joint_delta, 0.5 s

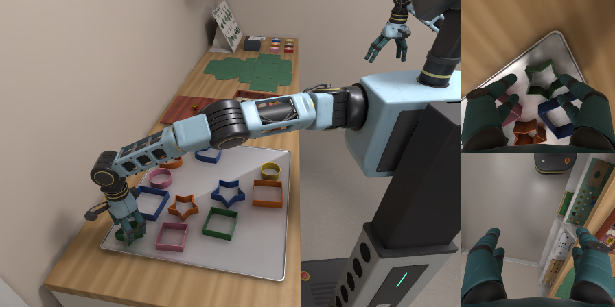R joints 96 30 -68 73 -93 115 133, 540 -179 1161, 0 0 -100, 0 100 0, 112, tips 19 -66 131, 19 66 131, -19 66 131, -19 -66 131. L joints 66 113 -123 42 -39 65 -46, -8 783 905, 0 0 -100, 77 63 0, 64, tips 19 41 131, 19 -40 131, -19 -40 131, -19 40 131. Torso joints 729. Base. Camera -548 532 1589, 78 -6 -63, -8 -100 0

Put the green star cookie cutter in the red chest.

L542475449459516505487501t500500500i500500500m500500500 B500500500
